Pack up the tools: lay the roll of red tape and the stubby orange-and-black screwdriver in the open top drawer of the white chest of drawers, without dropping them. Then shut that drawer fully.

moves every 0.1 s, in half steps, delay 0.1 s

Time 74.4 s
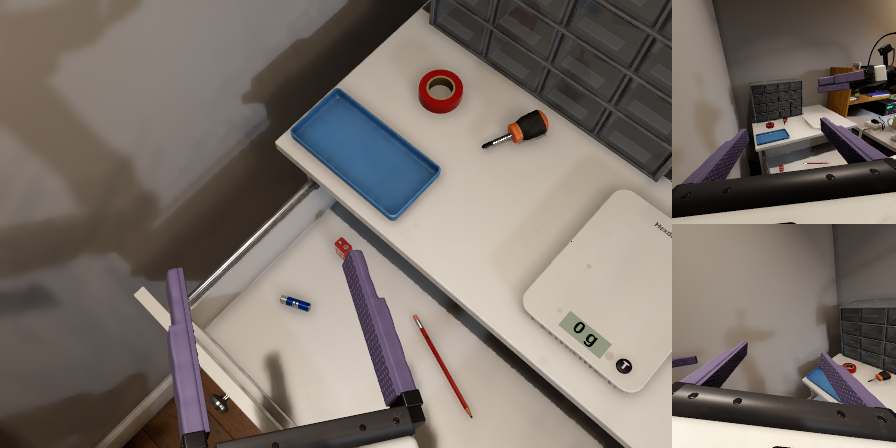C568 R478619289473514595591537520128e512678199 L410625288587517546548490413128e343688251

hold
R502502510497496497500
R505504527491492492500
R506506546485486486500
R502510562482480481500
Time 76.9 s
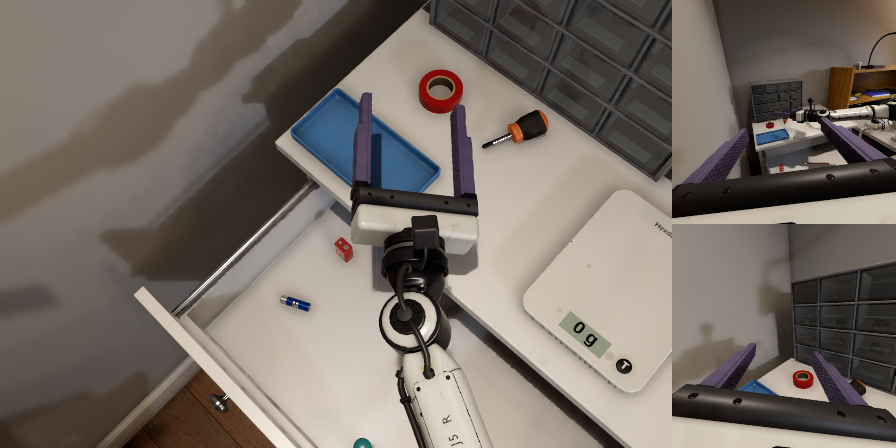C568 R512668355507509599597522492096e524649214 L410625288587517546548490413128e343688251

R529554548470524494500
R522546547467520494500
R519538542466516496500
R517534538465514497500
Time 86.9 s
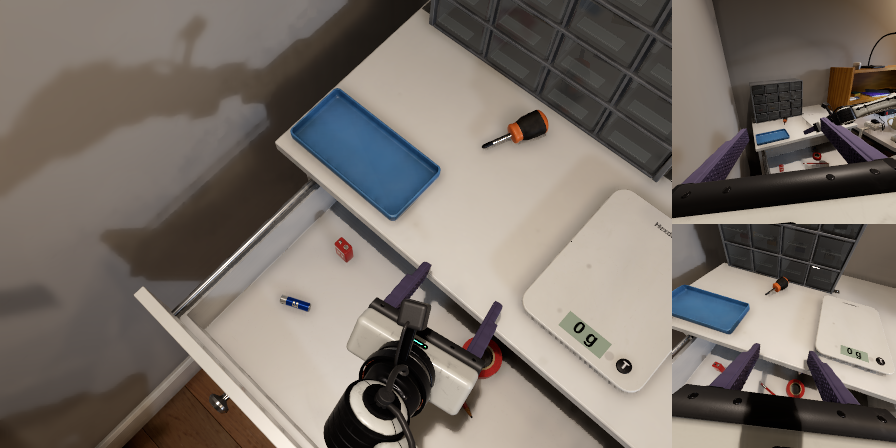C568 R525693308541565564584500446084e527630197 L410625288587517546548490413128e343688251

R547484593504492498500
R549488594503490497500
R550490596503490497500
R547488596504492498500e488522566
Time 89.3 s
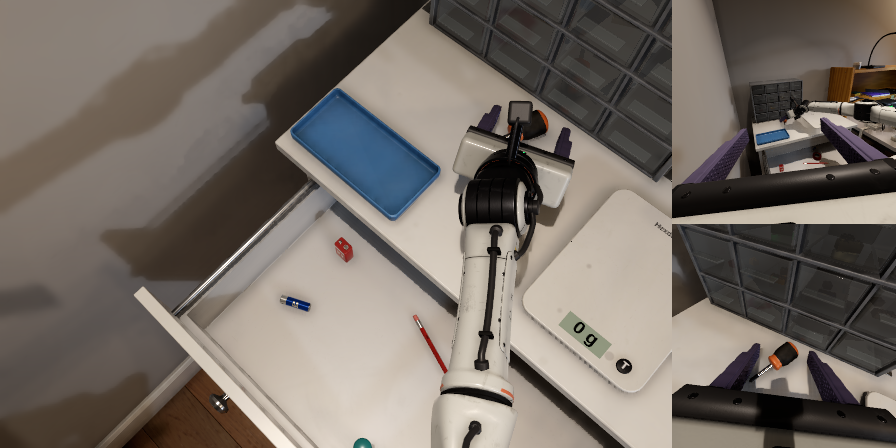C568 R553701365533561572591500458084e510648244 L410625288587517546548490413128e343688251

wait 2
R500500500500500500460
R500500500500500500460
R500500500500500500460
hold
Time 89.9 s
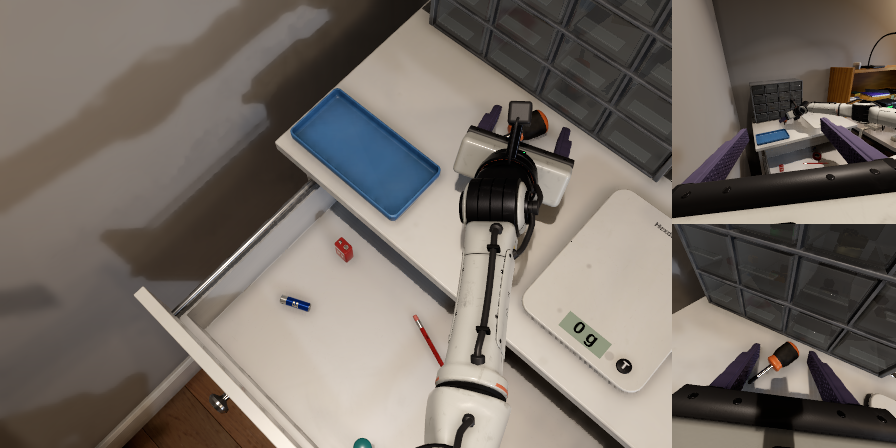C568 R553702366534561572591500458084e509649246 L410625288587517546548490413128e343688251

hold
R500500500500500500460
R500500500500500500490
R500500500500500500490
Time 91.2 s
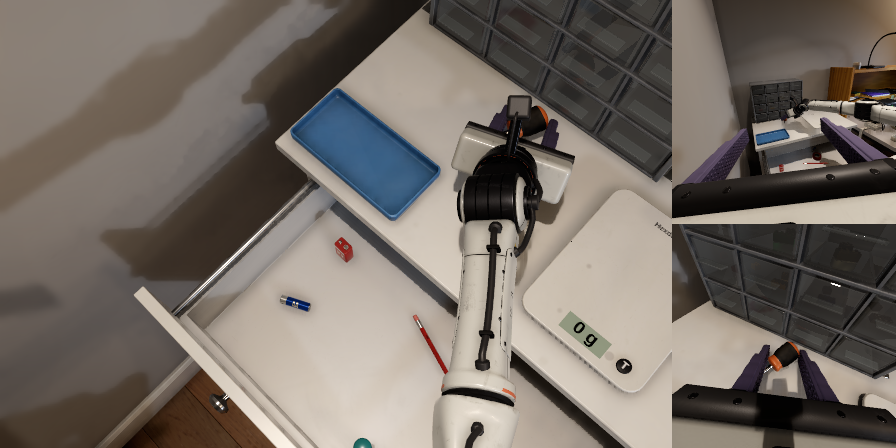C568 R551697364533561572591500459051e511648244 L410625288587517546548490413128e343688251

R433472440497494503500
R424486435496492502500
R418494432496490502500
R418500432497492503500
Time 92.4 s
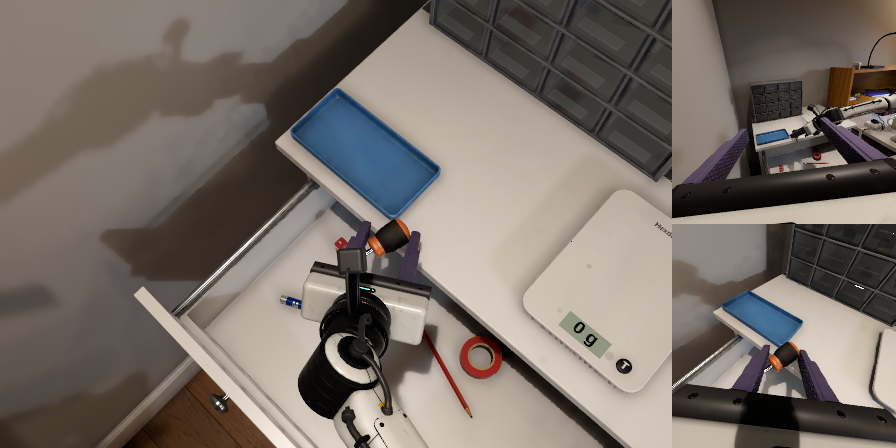C568 R501695322520563575597499475051e526637209 L410625288587517546548490413128e343688251

R448582471499486501500
R461594486499486501500
R480600504500488500500
R495600514500490500500e490534534
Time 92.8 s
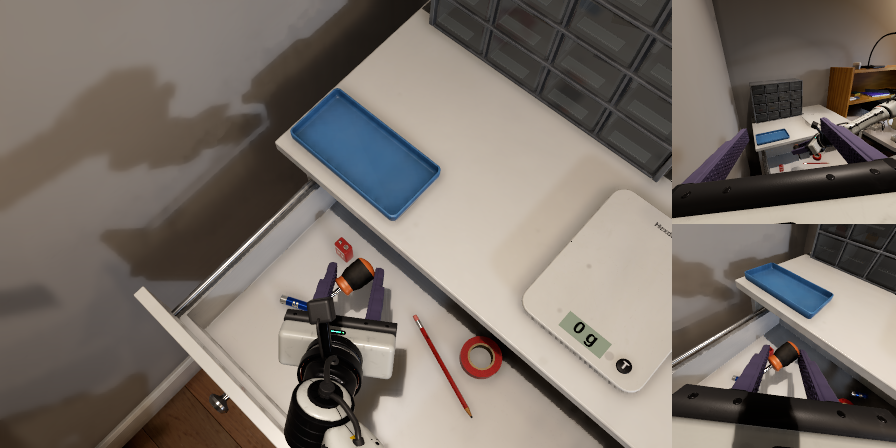C568 R491713317511564576599500485051e526640210 L410625288587517546548490413128e343688251

R505598521500492500500
R512588525500494500500
R514582521500496500500
R512572519501496501500
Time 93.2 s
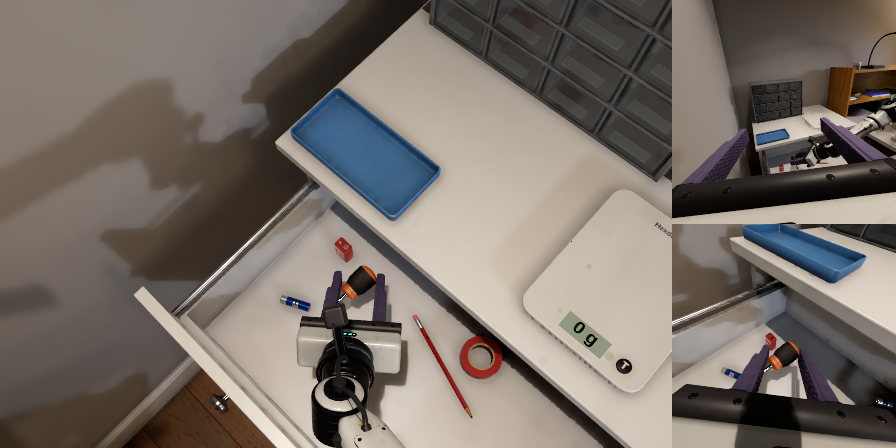C568 R493734322507564577600500491051e523648217 L410625288587517546548490413128e343688251

R510564515
R509556511
R505546507501500499500
R504536504
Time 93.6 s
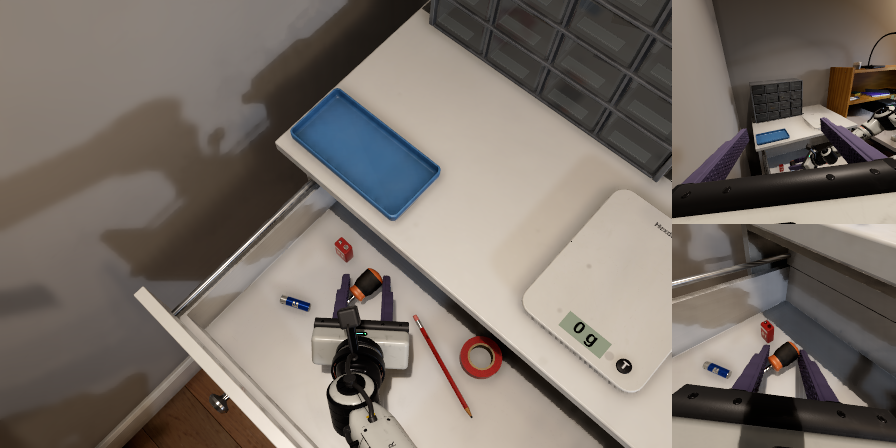C568 R495748325506563577600501492051e519657221 L410625288587517546548490413128e343688251

R501526501
R500518500
R500510500
hold
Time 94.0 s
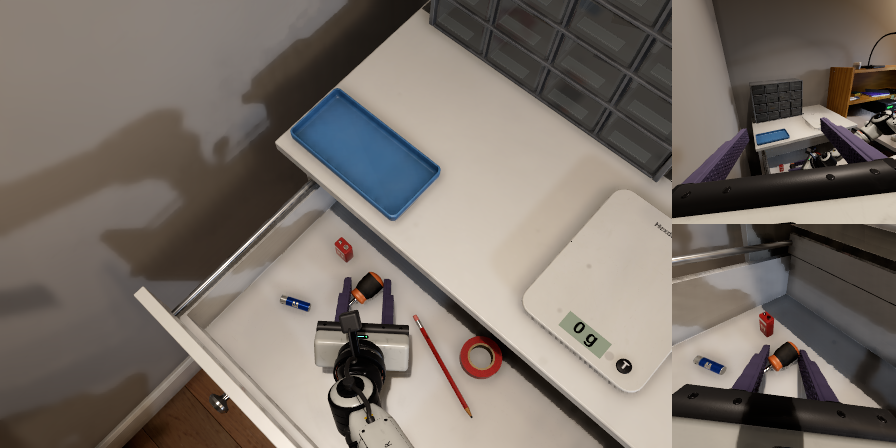C568 R495753325506563578600500492051e517661223 L410625288587517546548490413128e343688251

hold
R500500500499500499523
hold
hold
hold
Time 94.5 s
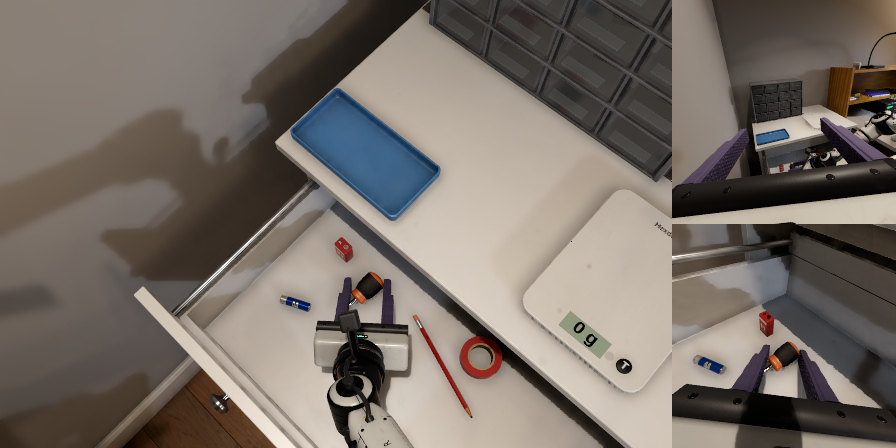C568 R495753325506563577600499492059e517661223 L410625288587517546548490413128e343688251

hold
hold
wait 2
R499476499
R493448496
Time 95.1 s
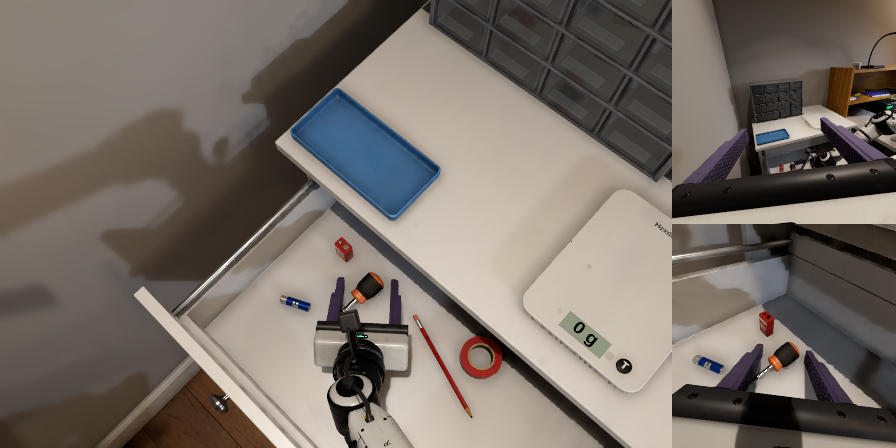C568 R495753325506563577600500493074e517661223 L410625288587517546548490413128e343688251

R483424495
R469412496499500501500
R453412495
R438420494497498500500
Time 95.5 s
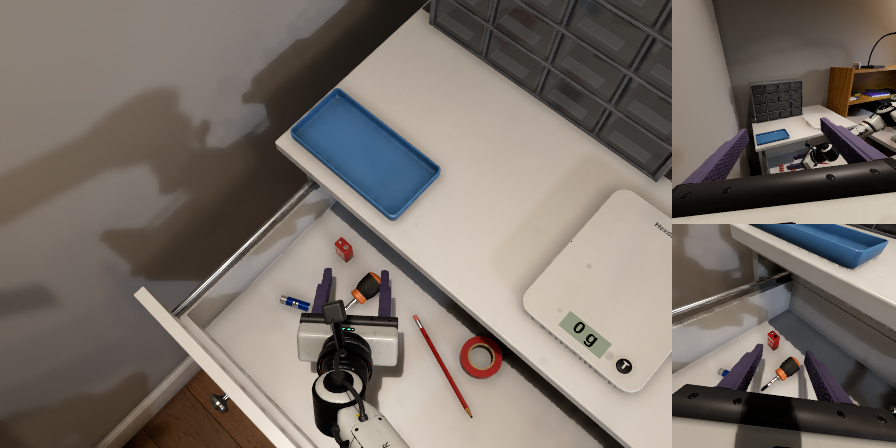C568 R490736324506564577600500492074e521653220 L410625288587517546548490413128e343688251

R422434493497498500500
R412444492496498502489
R408450488494498500500
R406452484494498500467
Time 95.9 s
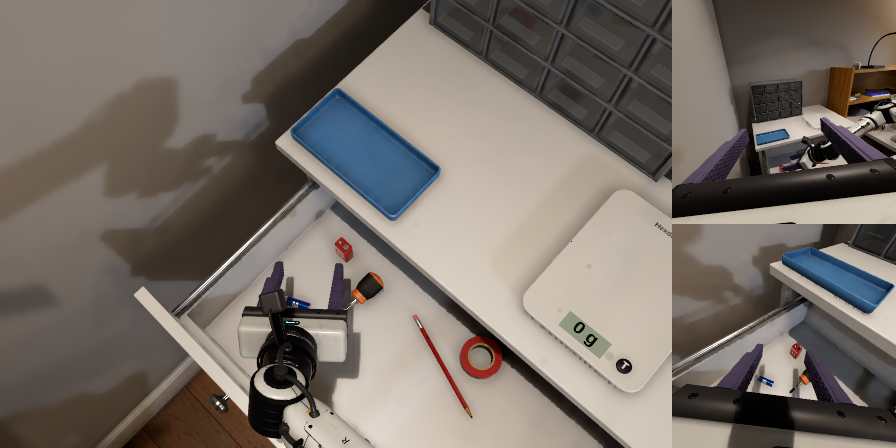C568 R472721322505566575600500494074e521650223 L410625288587517546548490413128e343688251

R404456480494496500500e478510548
R406458475492496500475e474506555
R406460475492496500500
R404464474492496500479
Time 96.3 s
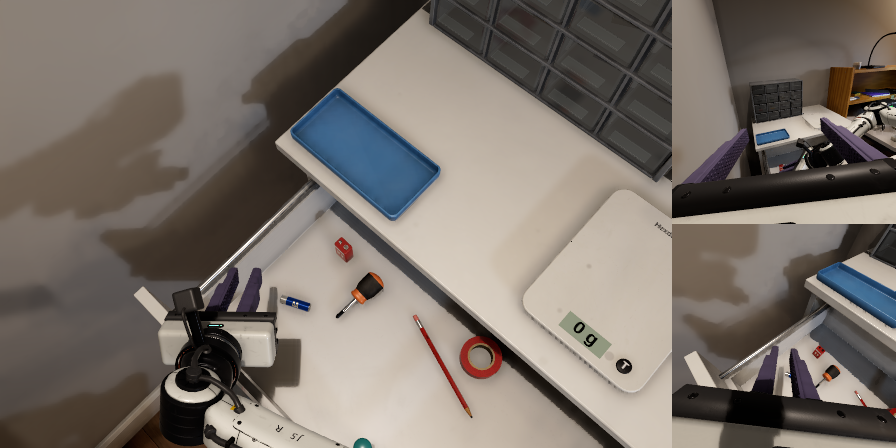C568 R451712317503570572600500496020e516652233 L410625288587517546548490413128e343688251

R403468472492496500500
R403472470492496500500
R402480464492496500500
R408494458492498500500
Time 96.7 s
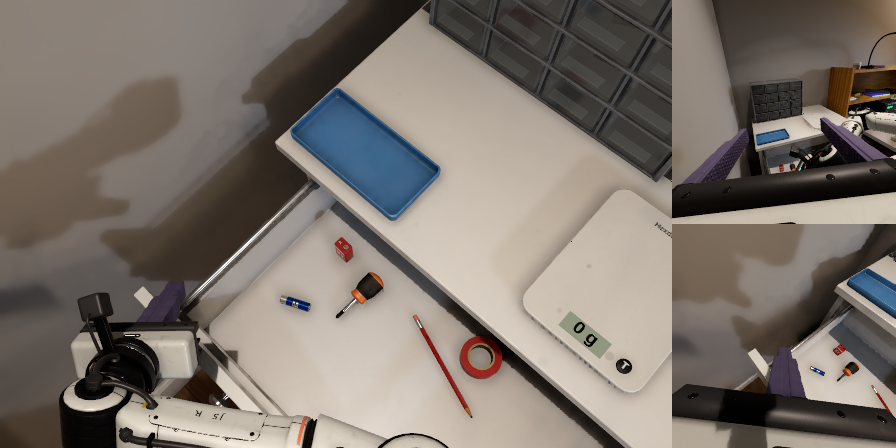C568 R430705310501574567600500499000e505656248 L410625288587517546548490413128e343688251

R432520450493502502500
R460546446494506500500
R488558454494508500500
R509558464497508500500
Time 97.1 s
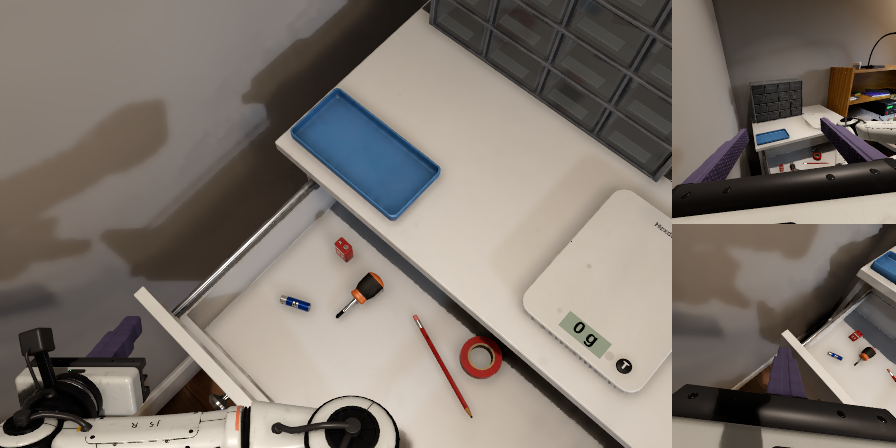C568 R418709301502577564600500498000e492663257 L410625288587517546548490413128e343688251

R520554478497506500500
R524546489499504501500
R523534499500504500500
R519522506
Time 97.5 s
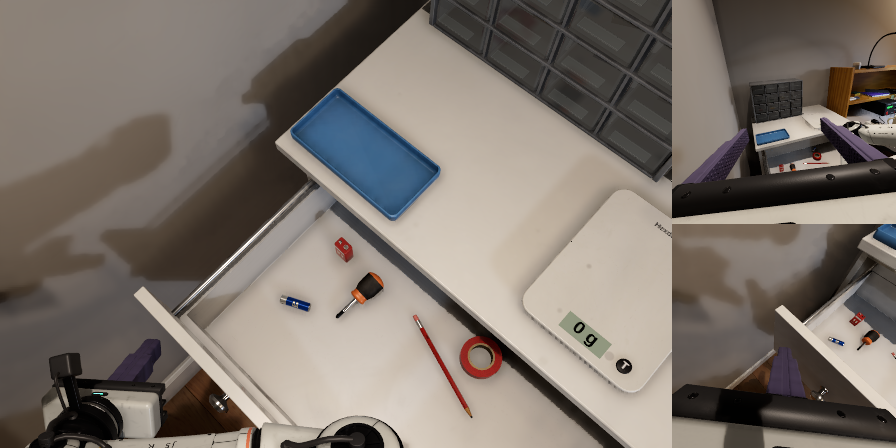C568 R422722295505578562600500492000e493668253 L410625288587517546548490413128e343688251

R512512505
hold
hold
hold
R504500504
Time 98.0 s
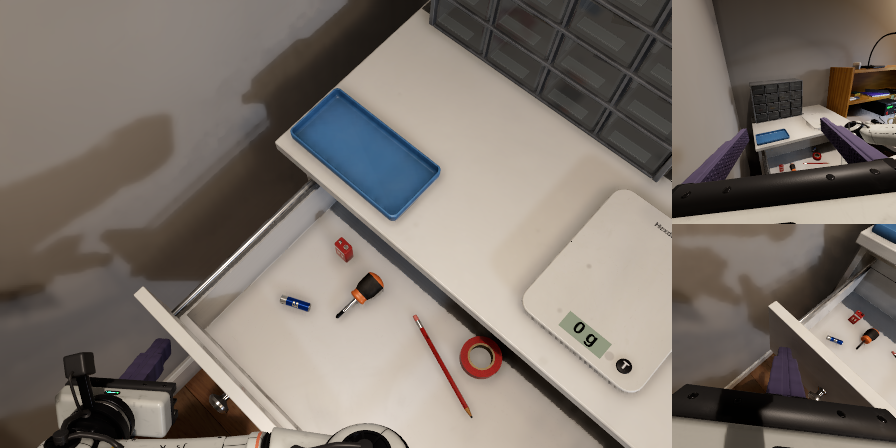C568 R423724296505578562600500492000e495668251 L410625288587517546548490413128e343688251

R507500507
R509500511
R512500514500502500500
R515500516
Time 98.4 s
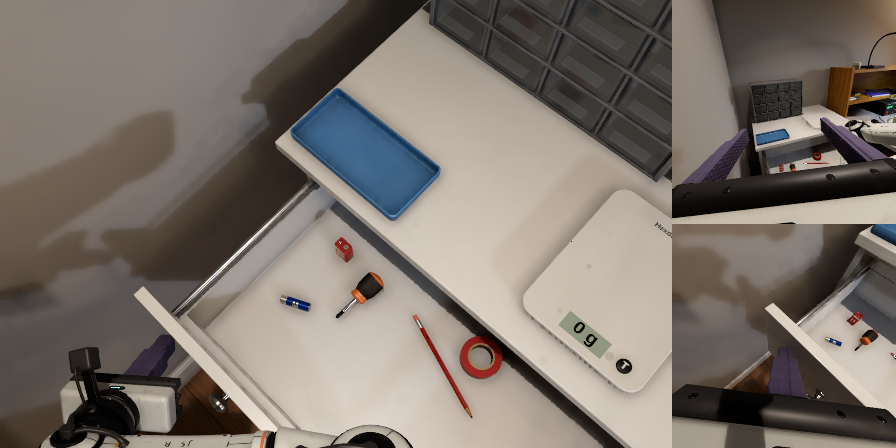C568 R425724297505578562600500492000e496667250 L410625288587517546548490413128e343688251

R522500523503504500500
R525500526506504500500
R526500527504506498500
R528500529504506498500
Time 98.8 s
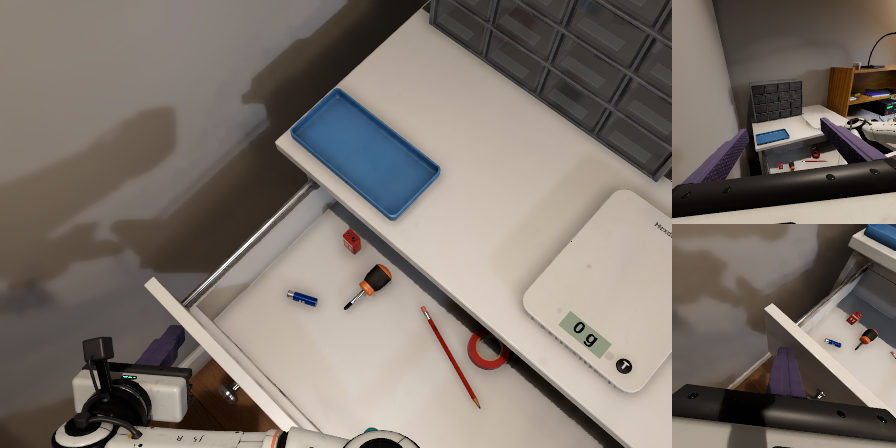C568 R429724301506577563599500490000e498666249 L410625288587517546548490413128e343688251

R531500531504506498500
R534500534506506500500
R537500537506508500500
R538500538506508497500
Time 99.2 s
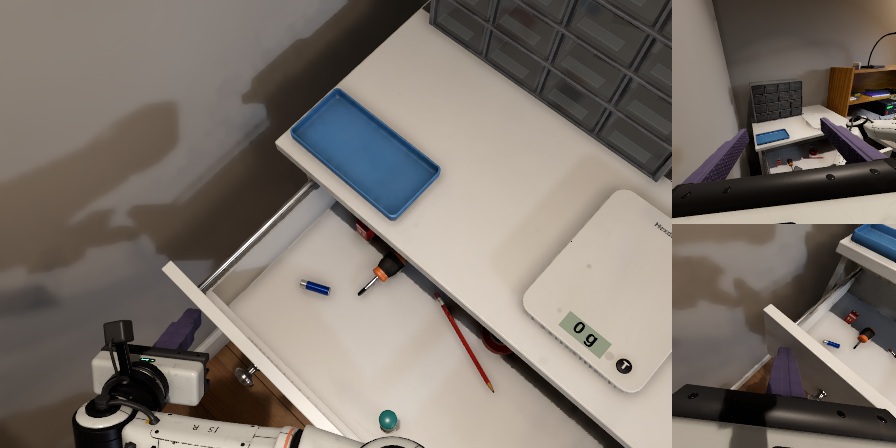C568 R434724307508576565599501486000e501664247 L410625288587517546548490413128e343688251

R541500541506508497500
R543500542507508498500
R544500544507508498500
R543500542506508497500
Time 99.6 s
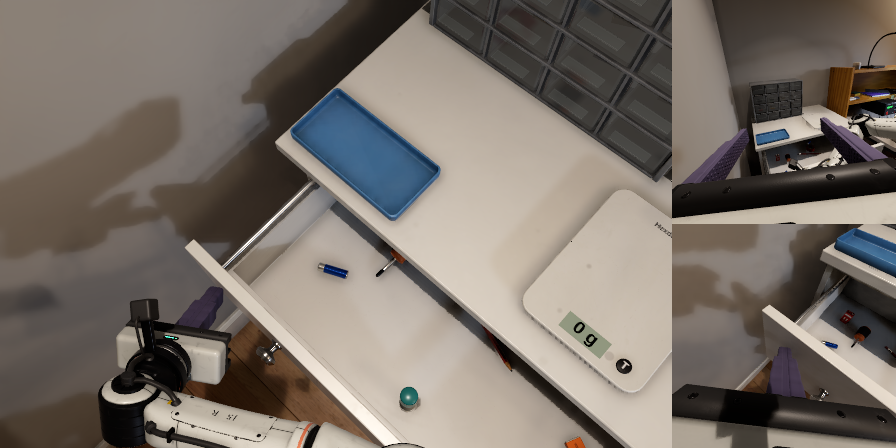C568 R442724315512573567598501481000e503663246 L410625288587517546548490413128e343688251

R543500542506508497500
R543500542507508498500
R544500544507508498500
R543500542506508497500
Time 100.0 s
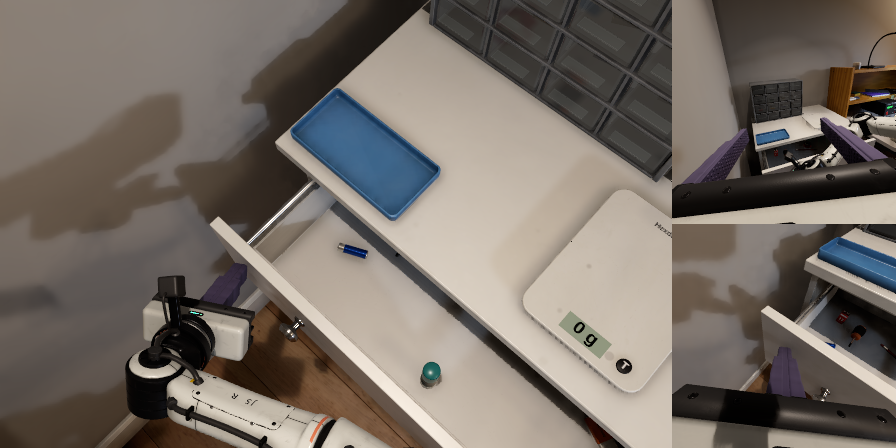C568 R450724324517570569597500477000e505661245 L410625288587517546548490413128e343688251

R543500542506508497500
R543500542506508497500
R543500542507508498500
R541500541507508498500
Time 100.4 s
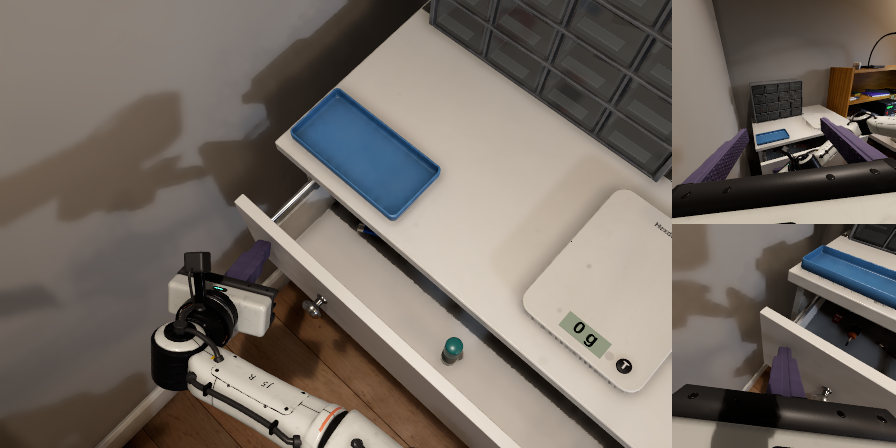C568 R459724333521567571596500472000e505661245 L410625288587517546548490413128e343688251

R543500539506508497500e497490509
R543500539504508498500e496490510
R543500539504508498500e495500506
R541500538504506498500e496502504
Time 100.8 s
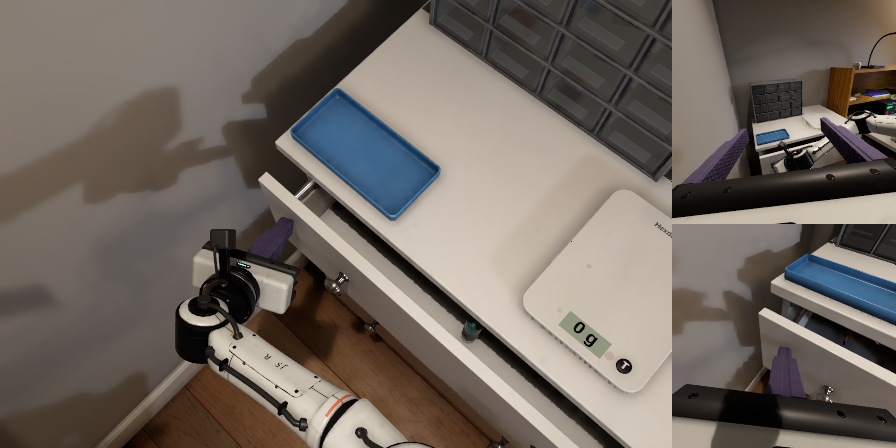C568 R467724341525564572594500467000e505659246 L410625288587517546548490413128e343688251

R538500535
R534500531501502499500
R529500527
R523500522
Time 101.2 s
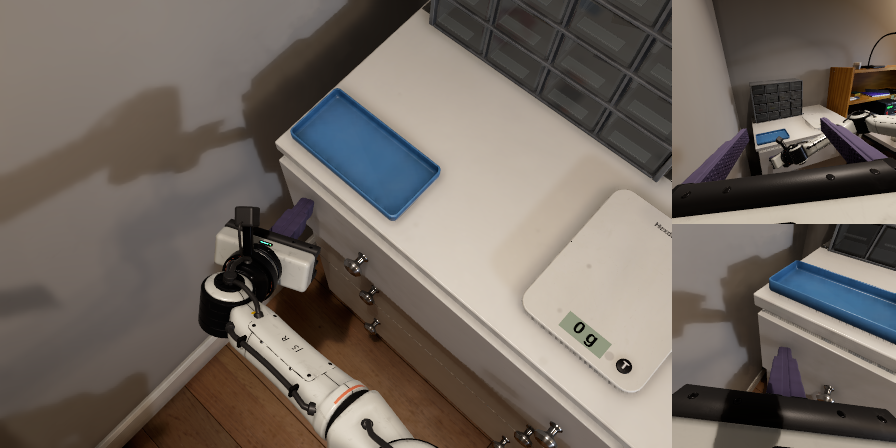C568 R474724349527563573594500465000e505659247 L410625288587517546548490413128e343688251

R518500516
R512500511
R505500507
R503500506
